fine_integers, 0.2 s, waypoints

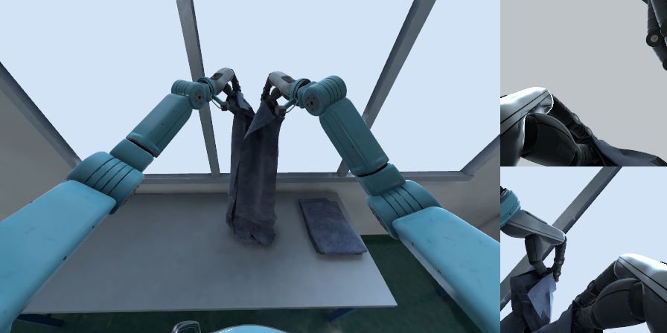R 658 -51 794, 60 36 -72, 67 27 69, 0, tips 14 40 126, 22 50 126, 6 51 127. L 747 50 794, 67 -37 -64, -59 26 -77, 0, tips 17 -40 125, 22 -53 126, 6 -47 126. Base. Head 0 40. Camera 96 0 978, 77 0 -64, 0 -100 0
65792,-5073,79411,14239,22180,9636,0,1388,3992,12611,2193,5042,12572,583,5065,12660,74699,5020,79375,-13482,21349,-10350,0,1690,-3957,12516,2158,-5275,12638,563,-4691,12552,0,0,0,-4,6986

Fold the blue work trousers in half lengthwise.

65626,-5078,76008,14209,22195,9524,0,1843,7665,11017,1829,2814,11476,518,3841,11946,74639,4988,75956,-13442,21481,-10297,0,1897,-7140,10983,1828,-3043,11522,480,-3698,11937,-74,0,0,98,6985
